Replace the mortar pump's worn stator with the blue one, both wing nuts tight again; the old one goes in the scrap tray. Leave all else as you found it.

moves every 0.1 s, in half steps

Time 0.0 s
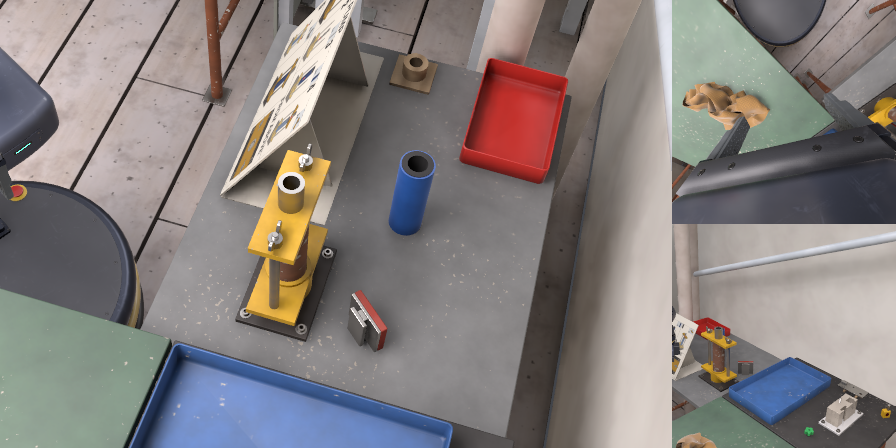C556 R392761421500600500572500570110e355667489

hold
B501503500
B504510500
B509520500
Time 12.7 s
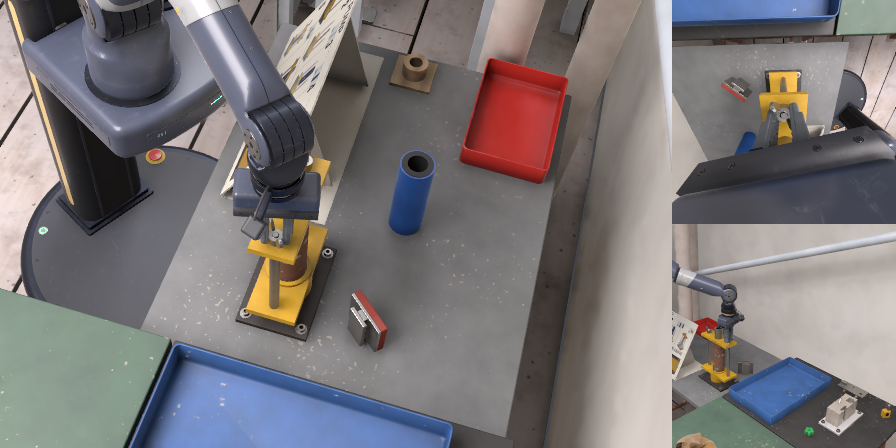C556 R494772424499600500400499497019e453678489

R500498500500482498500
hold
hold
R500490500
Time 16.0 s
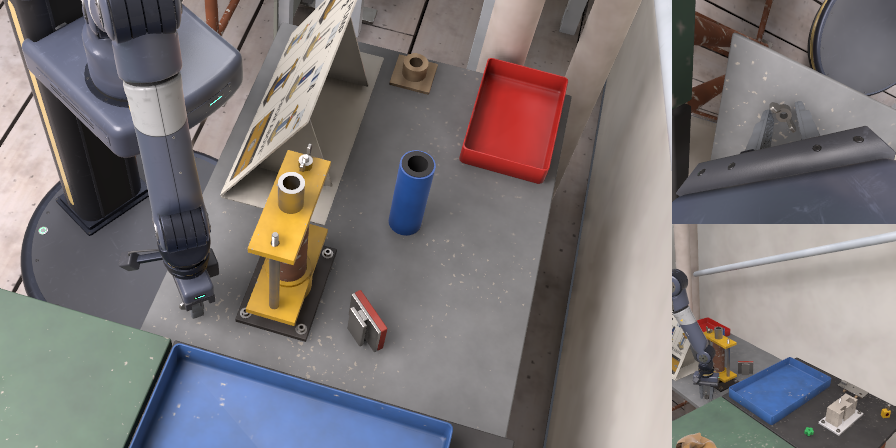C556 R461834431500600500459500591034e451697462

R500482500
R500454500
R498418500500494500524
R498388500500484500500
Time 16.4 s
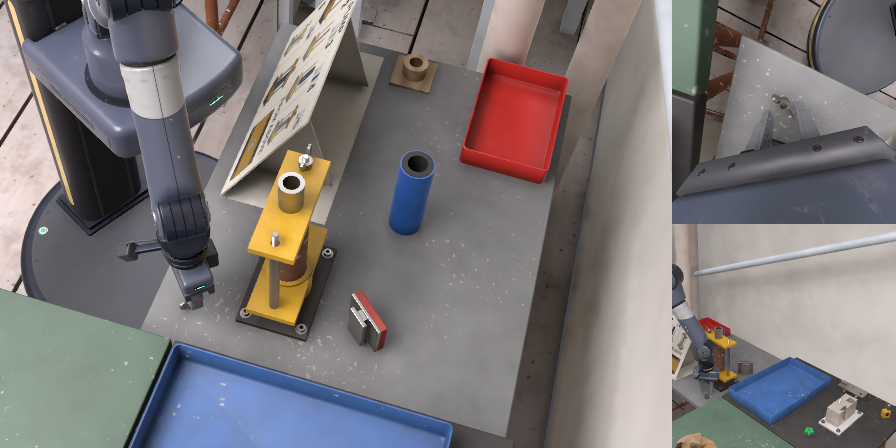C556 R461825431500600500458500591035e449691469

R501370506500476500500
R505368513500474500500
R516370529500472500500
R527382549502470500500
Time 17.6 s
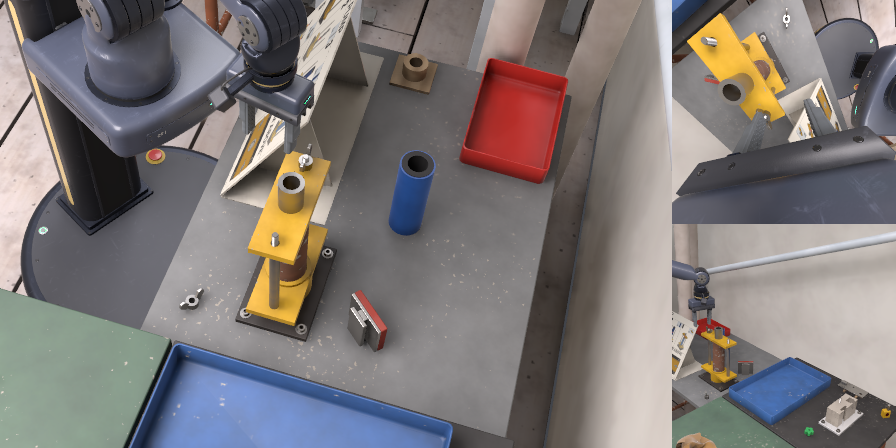C556 R494757458500600499411500545058e440668516

R573496502502470500500
R539534500502478500500
R516540500501486498500
R504522501
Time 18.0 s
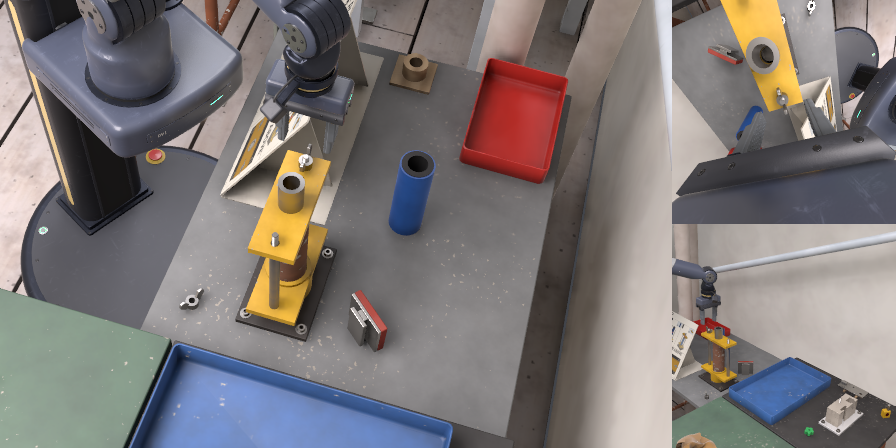C556 R505761459499600500404499528058e447670511

hold
hold
hold
R488514503
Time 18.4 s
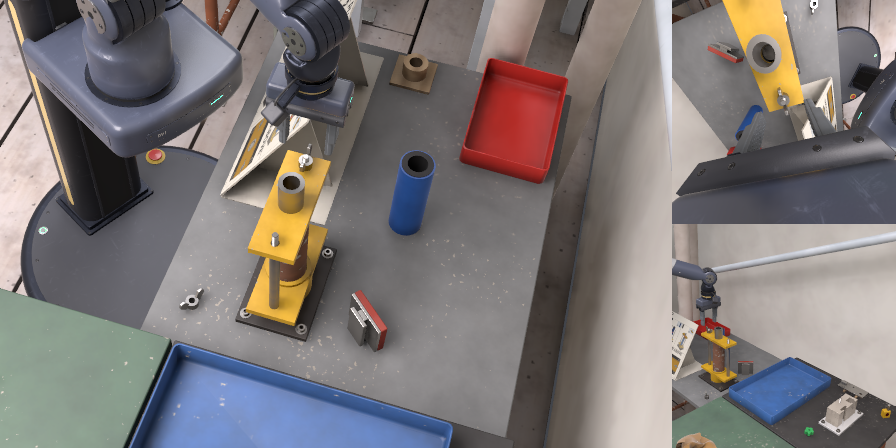C556 R505762459500600500404500528058e447670511

R479530505
R484544504
R493548506
R496532526
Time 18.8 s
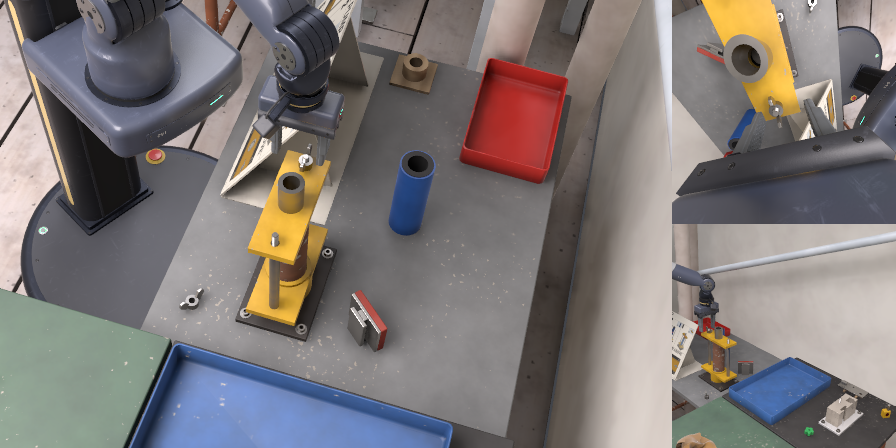C556 R502771460500600500404500528058e448670510

R493510547
R476500543
R456498523
R451498492500500500500
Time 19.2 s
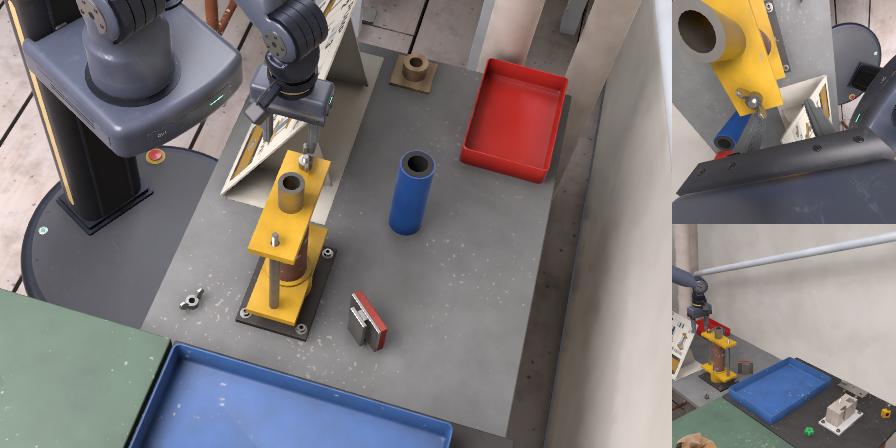C556 R497772467500600500404500528058e443669515

R454498466
R472498447
R495500439
R522500449
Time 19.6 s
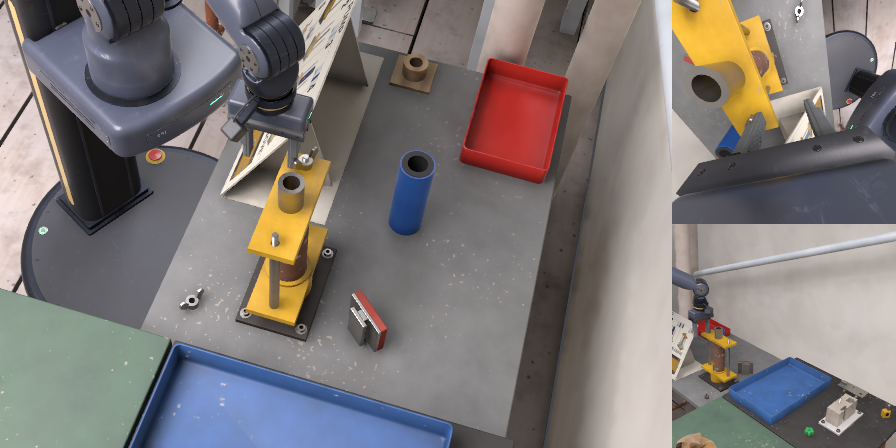C556 R492772458500600500404500528057e443669512

R540500471
R548498502
R547500530
R527500551
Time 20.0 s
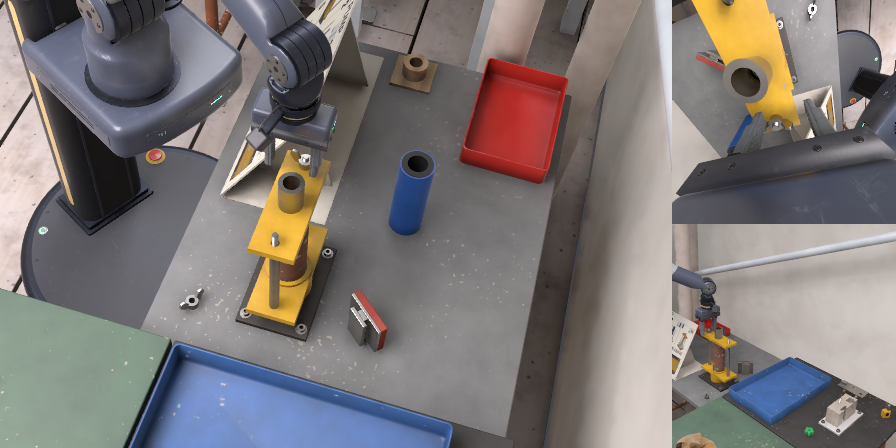C556 R501772457500600500404500528057e448671508

R507500562
R478498553
R458498531
R451498500
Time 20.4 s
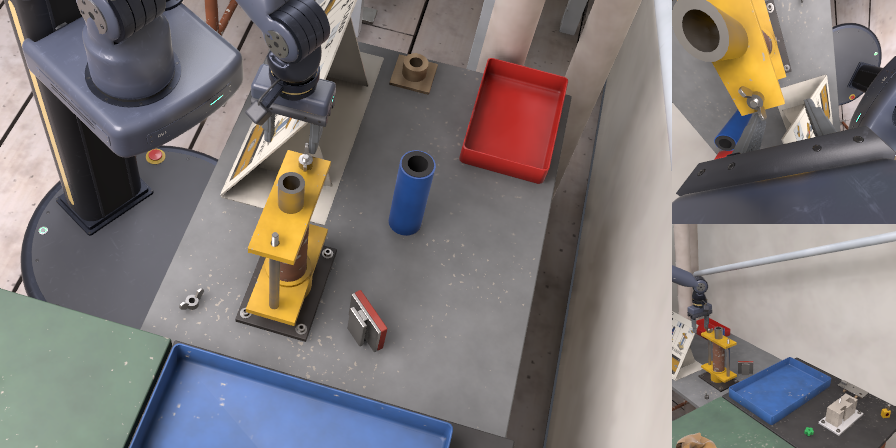C556 R498772467500600500404500528058e443669515

R452500473
R467500451
R489500441
R514500447
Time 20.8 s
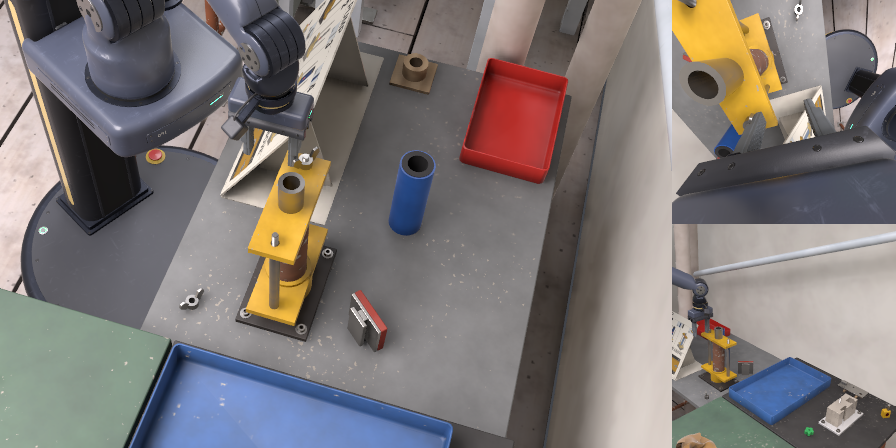C556 R492772459500600500404500528057e443669512

R534500463
R546500495
R549498521
R534498545
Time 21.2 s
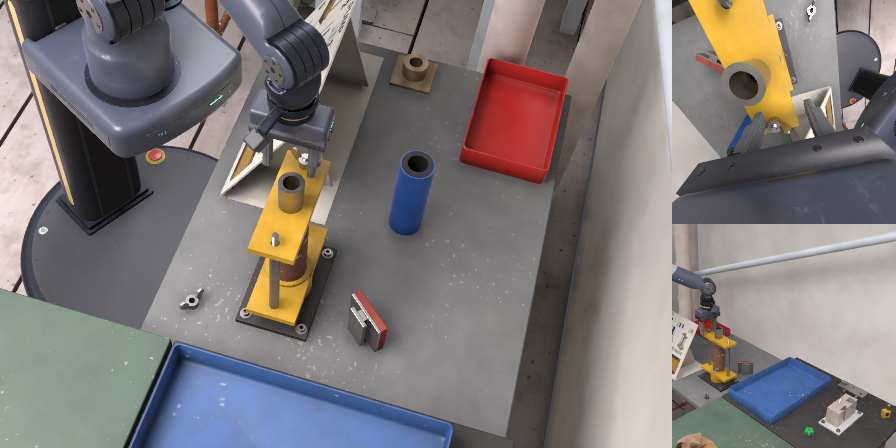C556 R500772457500600500404500528057e448671508

R515500558
R487500557
R465498540
R451498510
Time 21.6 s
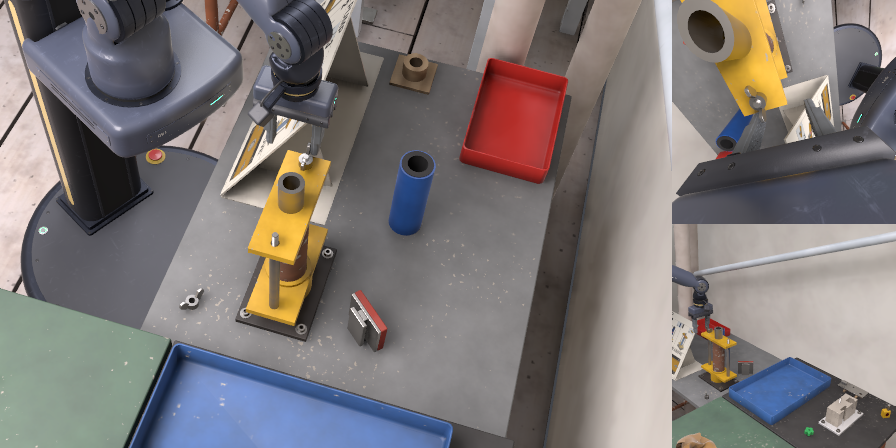C556 R499772467500600499404500528058e444669515

R448500482
R462500456
R483500442
R508500442
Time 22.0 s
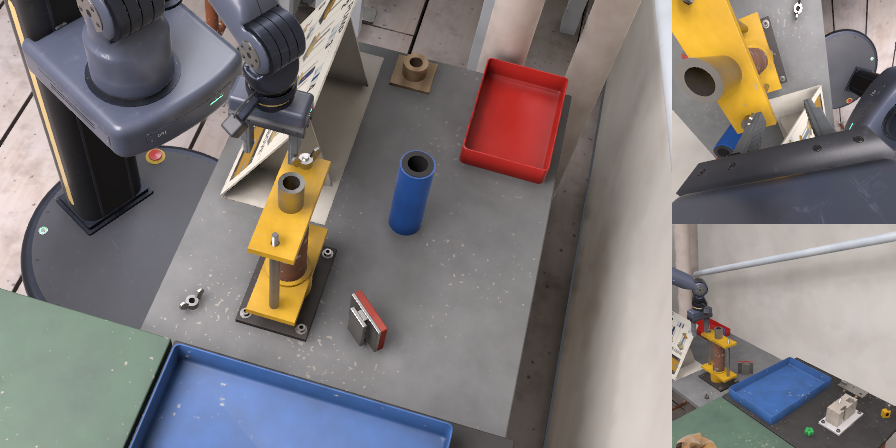C556 R492772460500600500404500528058e442669513

R531498457
R546498486
R551500514
R539500540
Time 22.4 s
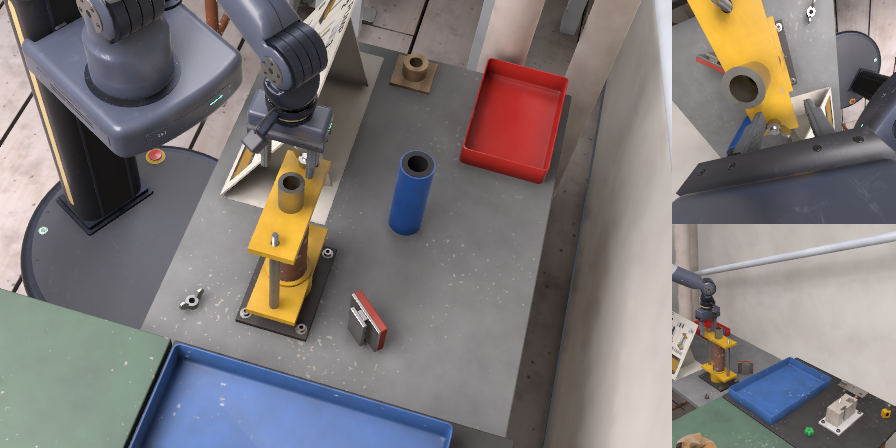C556 R500772456500600500404500528057e448671508

R520500557
R492498560
R469498547
R453498518
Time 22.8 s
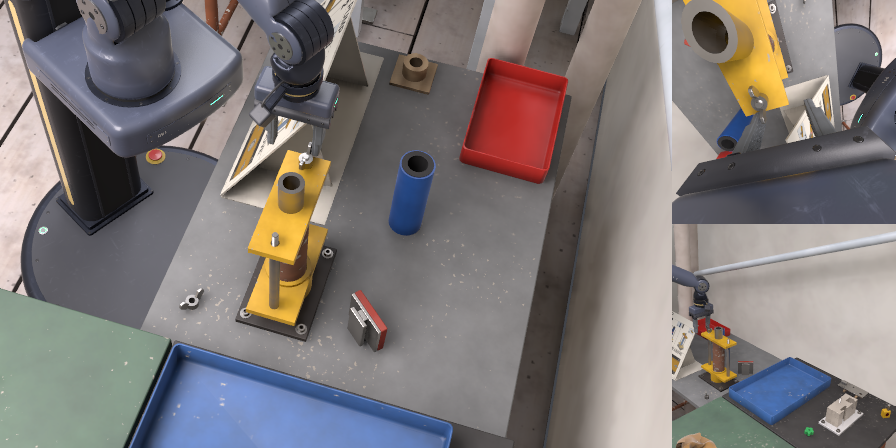C556 R499772467500600499404500528058e444669514

R450500490
R460500463
R476500444
R502500442
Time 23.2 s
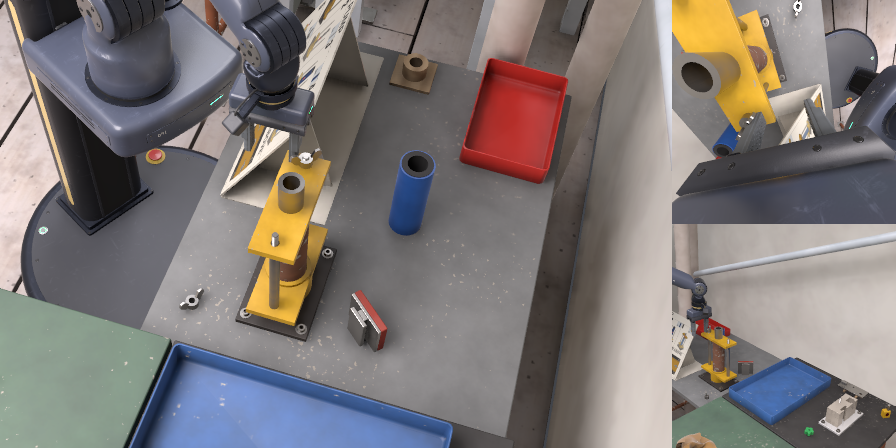C556 R491772461500600500404500528058e442669513

R525500451
R542500477
R549498506
R542498535
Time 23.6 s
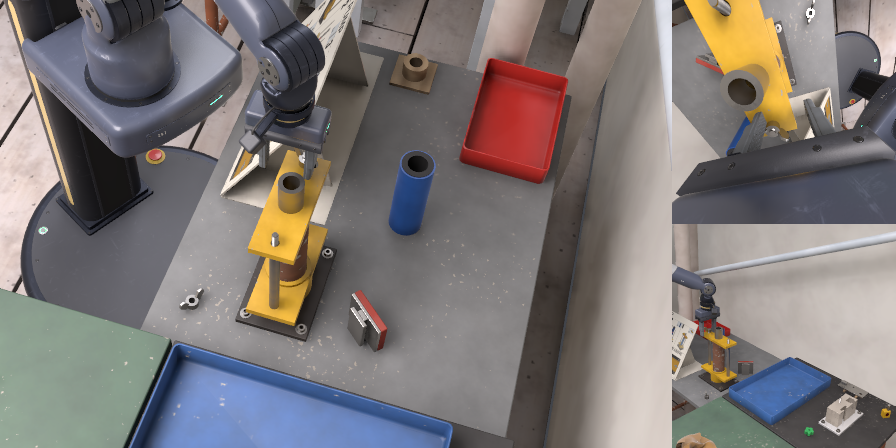C556 R499772456500600500404500528057e448671508

R526500555
R501500560
R481500548
R491498513
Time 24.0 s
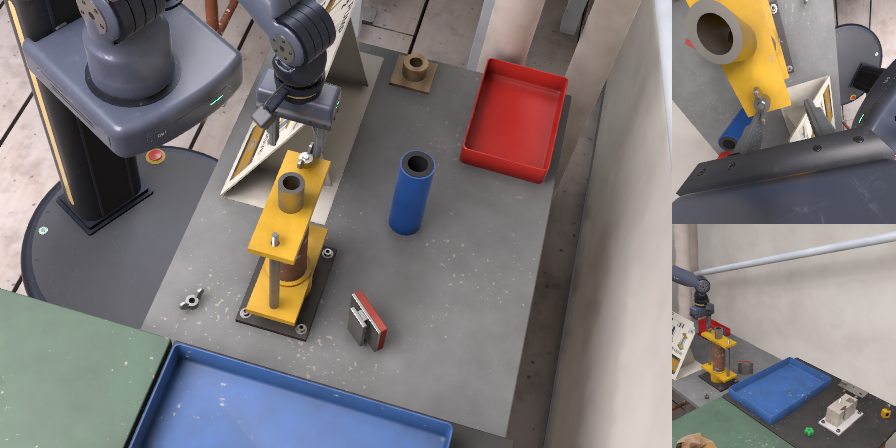C556 R500772466500600500404500528058e445669514

R513498476
R524500457
R523500459
R513500476
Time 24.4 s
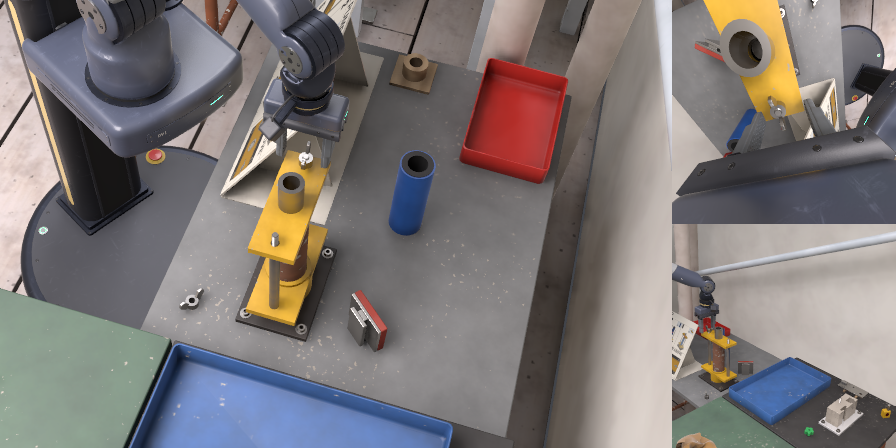C556 R504772460500600500404500528058e450671509

hold
hold
hold
R500498498500500500460
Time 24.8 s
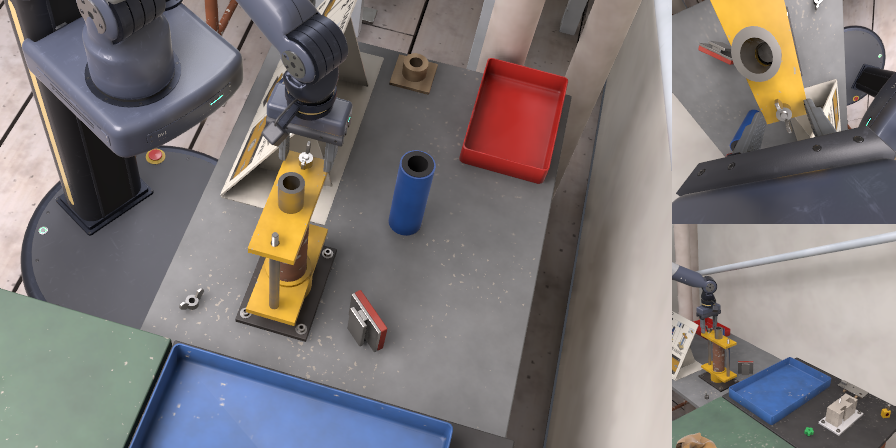C556 R505772459500600500404500528057e450671508

R500498498500500500460
R498500500500500500460
R498500500500500500460
R498500500500500500466
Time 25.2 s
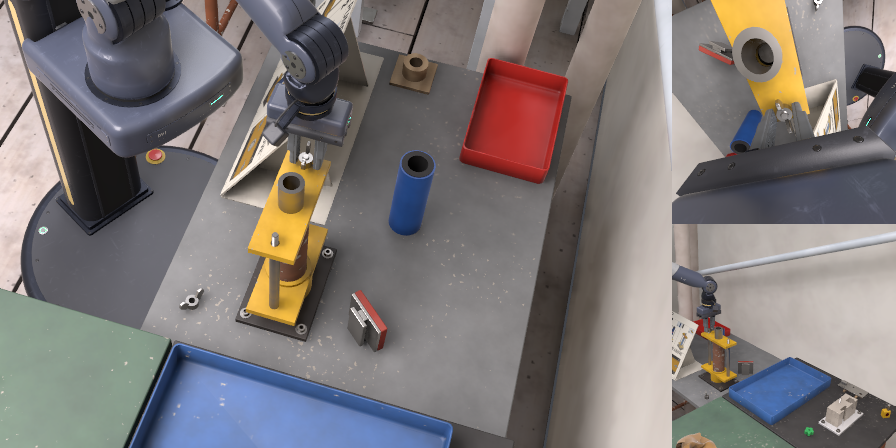C556 R505772458500600500404500528021e450671508

hold
hold
hold
R500498500500480500500
R500496500500442500500
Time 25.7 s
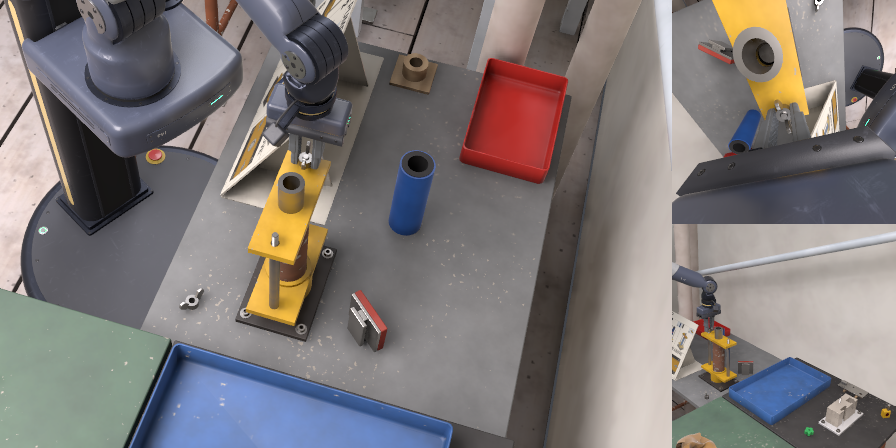C556 R505772458500600500403500523020e450671508

R500496500500436500500
R500498500500468498500
R500498500500492498500
hold
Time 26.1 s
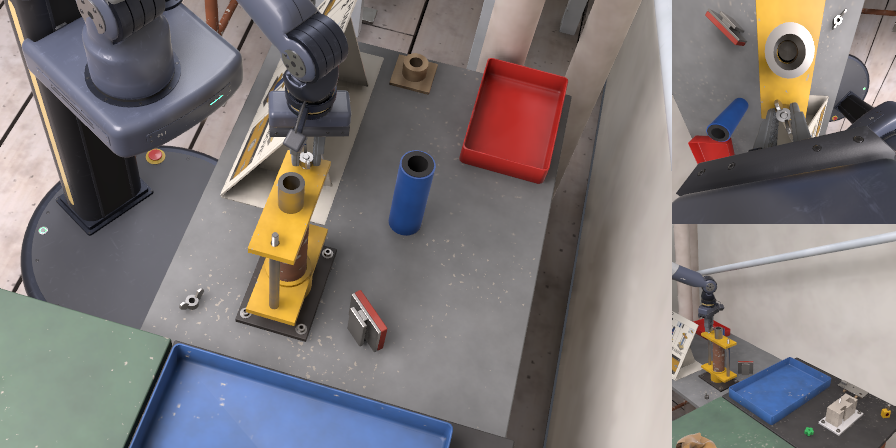C556 R505771459500600500400500493020e450671508

hold
R500490500
R500478500
R498454500500506500500
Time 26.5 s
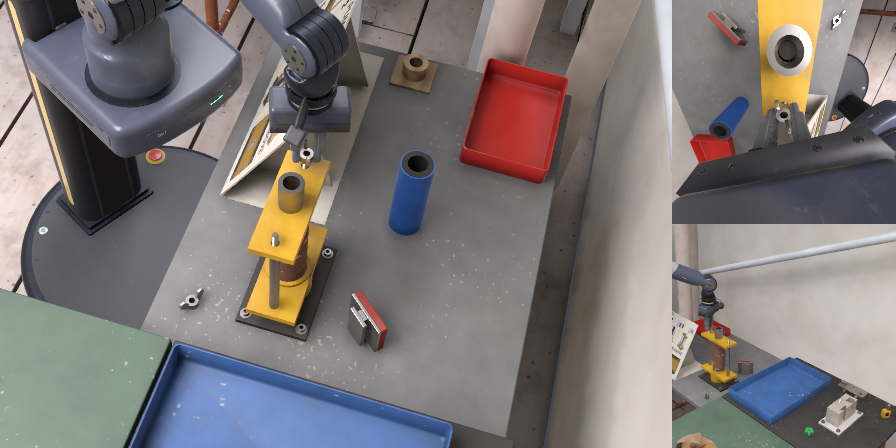C556 R505768459500600500400500494020e449671509

R491436498500512500500
R472448497500524500500
R449476494500536500500
R423518490500548500500
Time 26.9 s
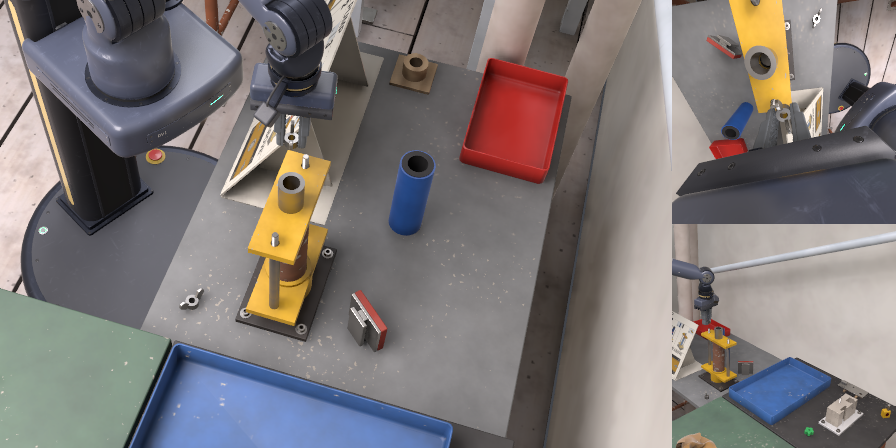C556 R497760457500600500401500516020e443669513

R406554486500554500500
R400578486500556500500
R402590486500558500500
R417604488500558502500
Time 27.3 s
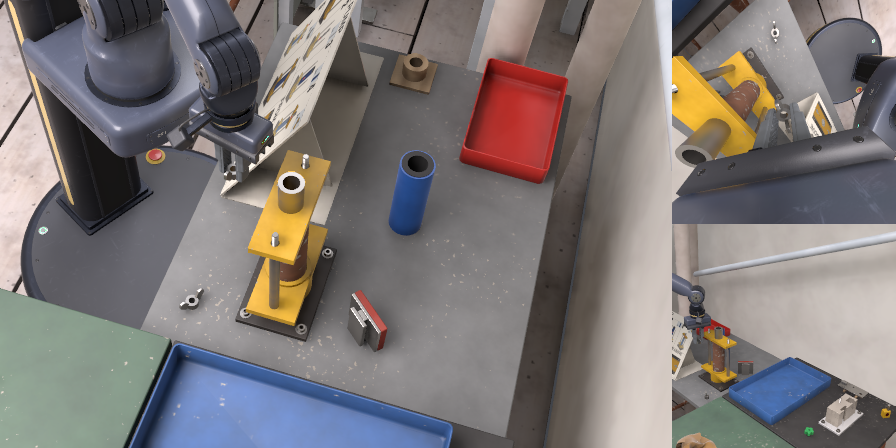C556 R476778454501600500417501556020e439669512

R434614490499556502500
R455624493499554502500
R474628496498552500500
R487634499498550500500
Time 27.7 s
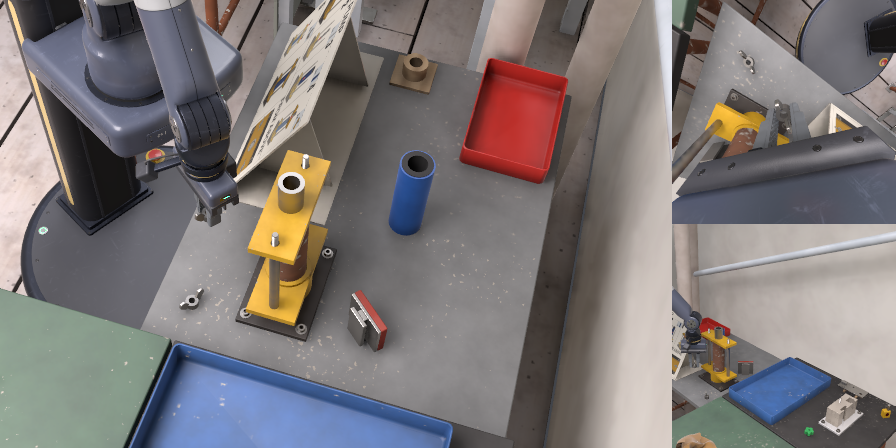C556 R467806453500600500447500584020e445674496

R496632501500548500500
R500614500500542500500
R500592500498534500500
R499562502498522500500
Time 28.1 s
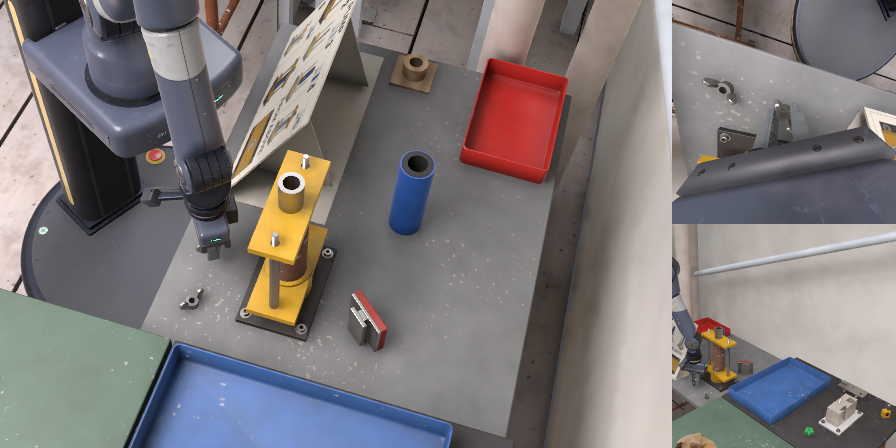C556 R467829453500600500473500596020e456688475

R500536502500510500500
R500522500
R500518500
R498510500
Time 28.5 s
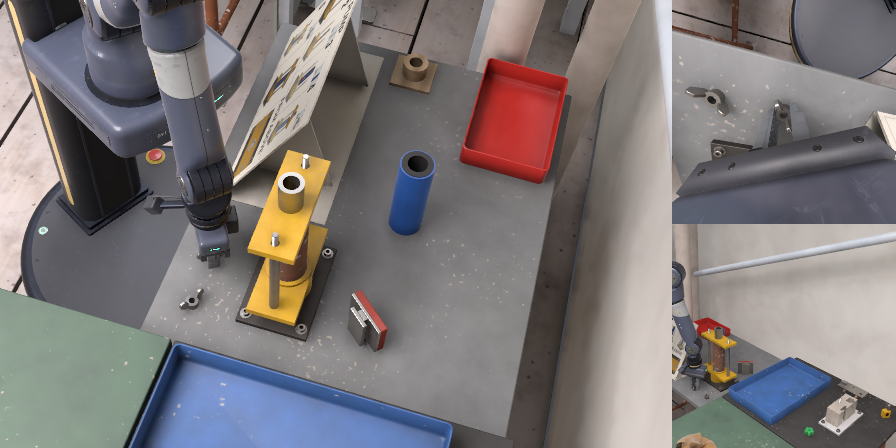C556 R467834453500600500475500597020e458693470

hold
hold
R500500500500500500513
hold
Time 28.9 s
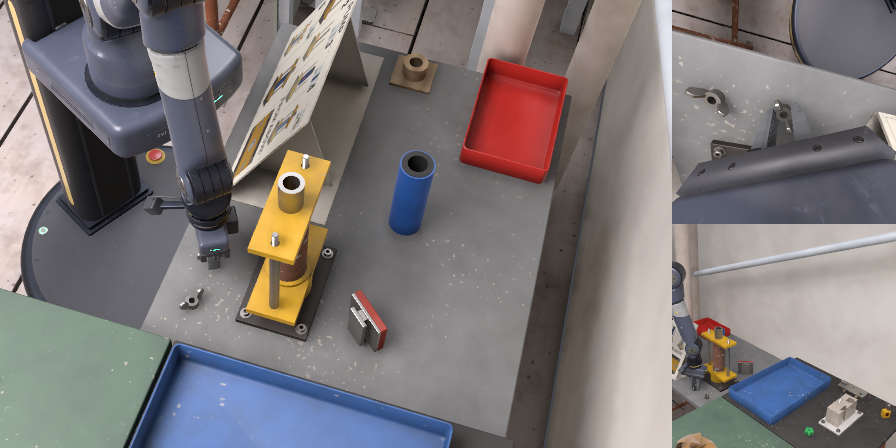C556 R467834453500600500475500597027e458693470

hold
hold
R498494500
R498472500
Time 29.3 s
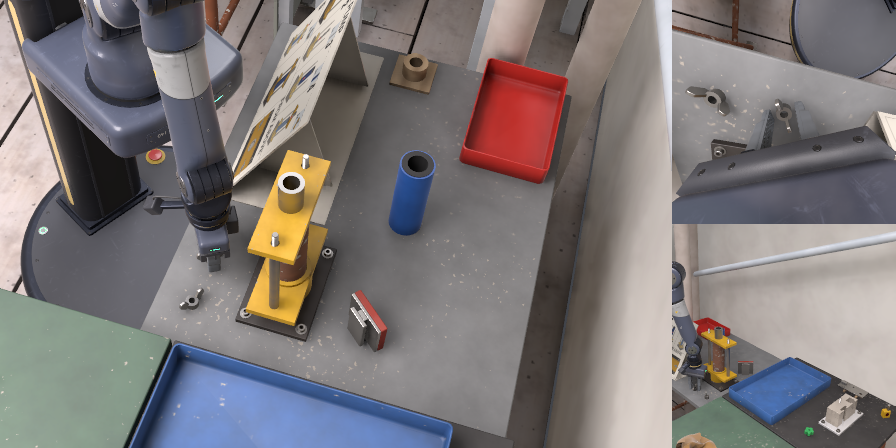C556 R467833453500600500475500597033e458693470

R498444500500498500529
R499412502500488500500
R500386502500474500500
R500376502500468500500
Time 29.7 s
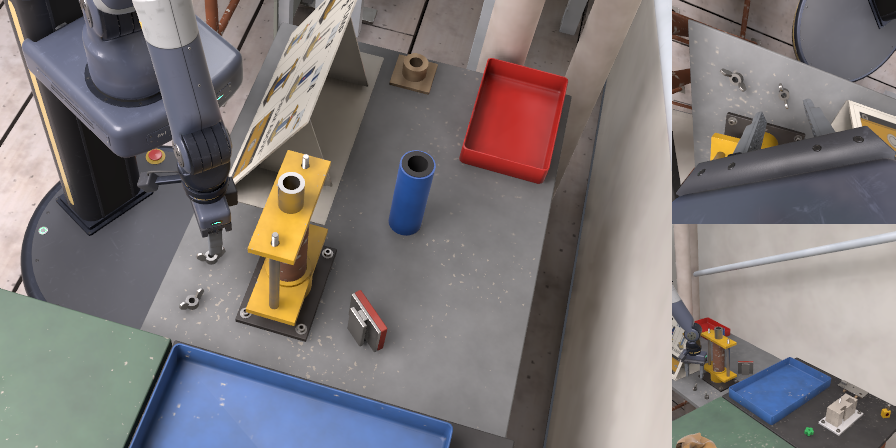C556 R467812453500600500463500593061e451680485

R498372500500466500500
R498374500502466500500
R500374500502466500500
R504374499500464500500
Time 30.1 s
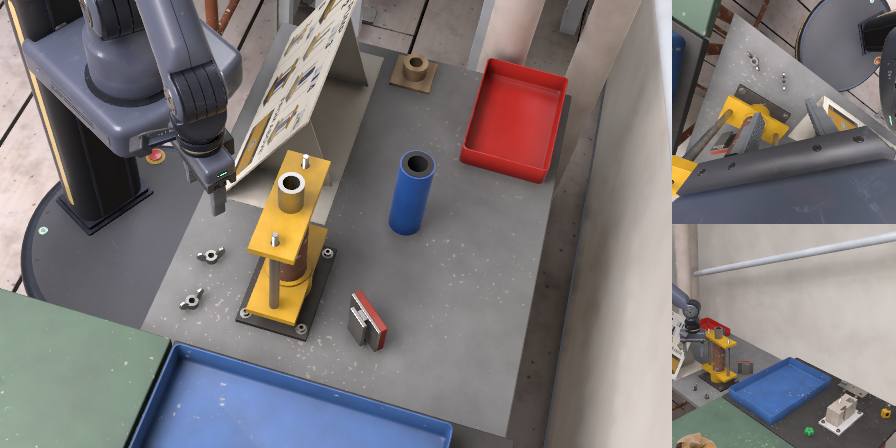C556 R467784453500600500441501581062e440670507

R511376495500462500500
R534384487502460500500
R558396477502458501500
R582416467500460502500
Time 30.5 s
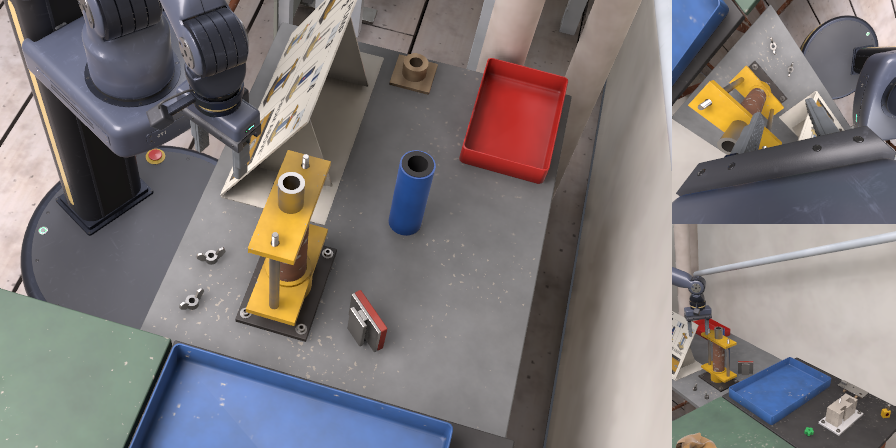C556 R477760450500600500419500559062e436668516

R600438463500462500500
R604460462502460500500
R592478465502462500500
R560508477500470498500
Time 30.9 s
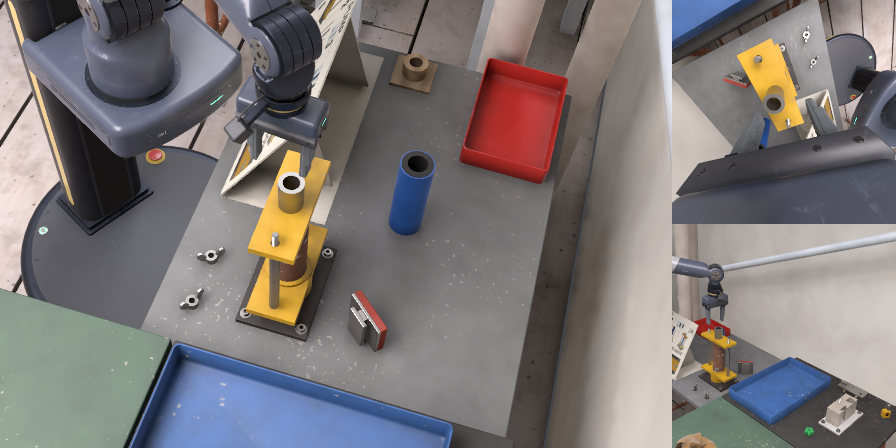C556 R497753442499600500406499534062e445671507

R530532488500480498500
R511526495500490498500
hold
R498500500
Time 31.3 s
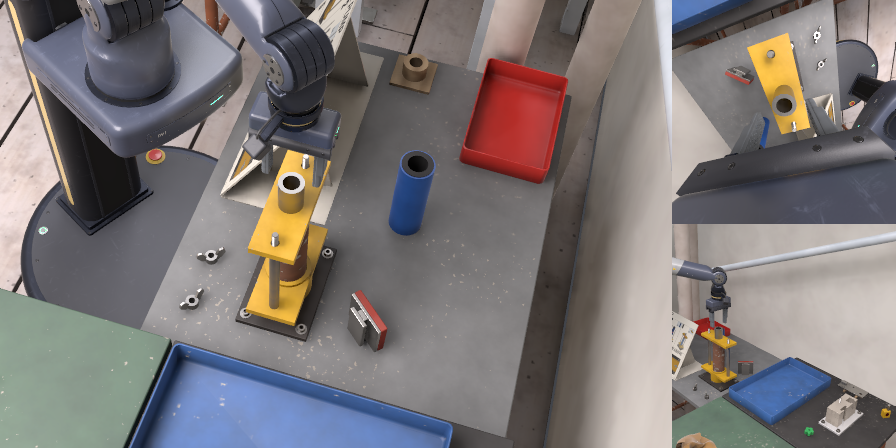C556 R500757441500600500404500528062e449672504

hold
hold
hold
R498518500
R500538502
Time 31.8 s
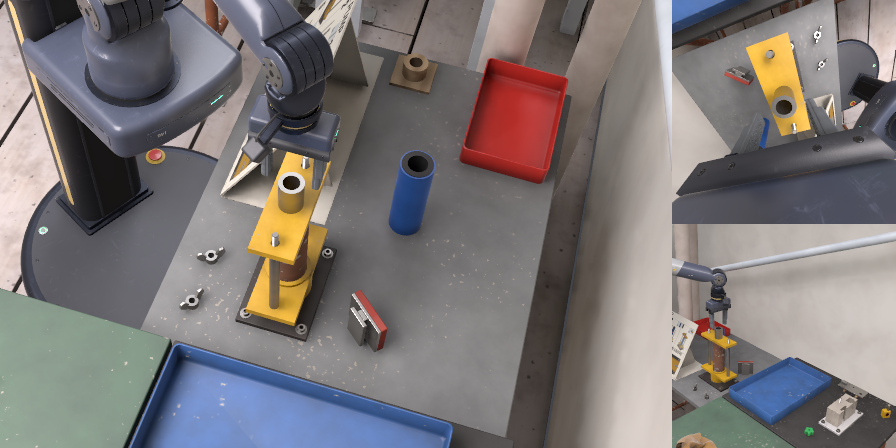C556 R500760441500600500404500528062e449672503

R500550500
R500550500
R498546500
R498538500
